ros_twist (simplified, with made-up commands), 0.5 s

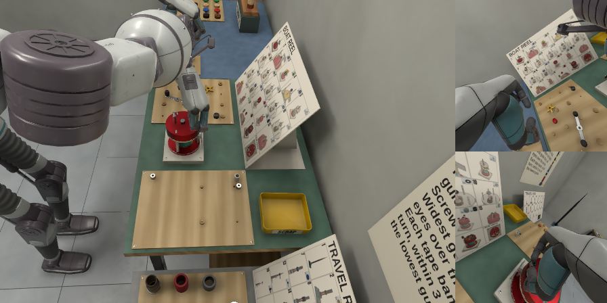R 644 -7 106, 0 0 -100, 27 -96 0, 7, tips 24 38 133, 26 78 135, 9 54 91. L 607 305 188, 0 -1 -100, -100 0 0, 13, tips 24 -35 134, 26 -81 135, 9 -54 93. Base. Camera 643 -603 728, 11 62 -78, 99 -7 8

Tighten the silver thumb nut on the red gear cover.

right_twist: {linear: {x: 0.003, y: -0.002, z: 0.001}, angular: {x: -0.02, y: 0.01, z: 1.01}}
right_gripper: {position: 0.008}
right_thumb: {thumb_x: 0.000, thumb_y: 0.000, thumb_z: 0.000}
right_index: {index_x: 0.000, index_y: 0.000, index_z: 0.000}
right_middle: {middle_x: 0.000, middle_y: 0.000, middle_z: 0.002}
left_twist: {linear: {x: 0.000, y: 0.000, z: 0.000}, angular: {x: 0.00, y: 0.00, z: 0.00}}
left_gripper: {position: 0.013}
left_thumb: {thumb_x: 0.000, thumb_y: 0.000, thumb_z: 0.000}
left_index: {index_x: 0.000, index_y: 0.000, index_z: 0.000}
left_middle: {middle_x: 0.000, middle_y: 0.000, middle_z: 0.000}
cmd_vel: {linear: {x: 0.000, y: 0.000}, angular: {z: 0.000}}
